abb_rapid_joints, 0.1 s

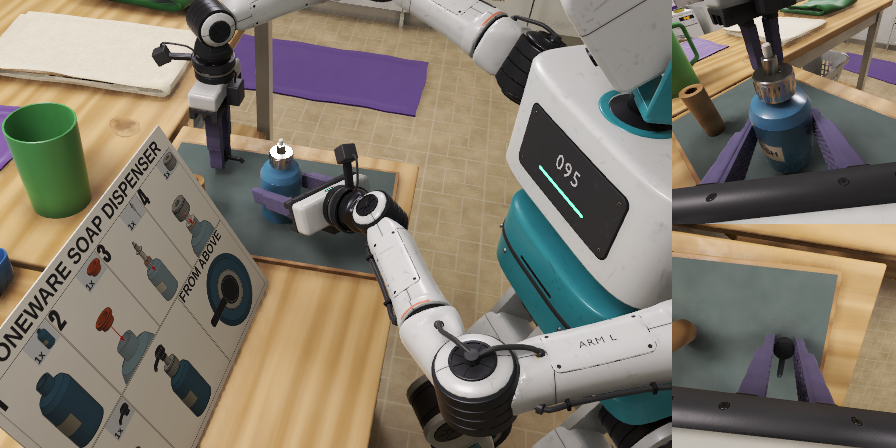R joints 113 63 -121 79 102 -82 43, 493 -463 38, 0 0 -100, -50 -86 0, 25. L joints 74 -6 -97 88 -157 32 58, 421 -330 59, 33 -85 -41, -93 -36 0, 67. Torso joints 300. Base. Camera 645 520 810, -26 -68 -69, -95 31 6
T_ROB_R: MoveAbsJ [113.0,62.8,-121.4,79.3,102.1,-81.5,43.0], vmax, fine, tool0;
T_ROB_R: g_MoveTo 25.5;
T_ROB_L: MoveAbsJ [74.3,-6.2,-96.7,87.5,-156.7,31.8,58.0], vmax, fine, tool0;
T_ROB_L: g_MoveTo 67.5;
Set_torso [300.0];
Set_base [0.0,0.0,0.0];

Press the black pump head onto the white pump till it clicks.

T_ROB_R: MoveAbsJ [119.0,62.6,-122.3,81.6,103.5,-85.9,57.8], vmax, fine, tool0;
T_ROB_R: g_MoveTo 0.0;
T_ROB_L: MoveAbsJ [74.3,-6.3,-96.7,87.5,-156.7,31.8,58.0], vmax, fine, tool0;
T_ROB_L: g_MoveTo 57.4;
Set_base [-0.1,0.0,0.0];
